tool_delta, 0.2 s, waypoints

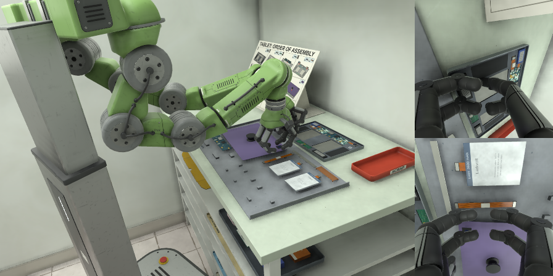R 164 505 871, -1 100 3, -94 0 -33, 18, tips 18 -17 131, 18 17 131, -18 16 131, -18 -16 130. L 270 522 1026, 51 86 -1, 85 -50 19, 0, tips 0 0 146, 18 -11 108, -18 -11 108, -18 11 108. Base. Camera 540, -6 45 89, 99 12 0

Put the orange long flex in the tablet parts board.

R498493493499500500501t500500500i500501500m500500500r500500500 L503489516503500500500t503502502i500500500m500500500r500500501 B500500500
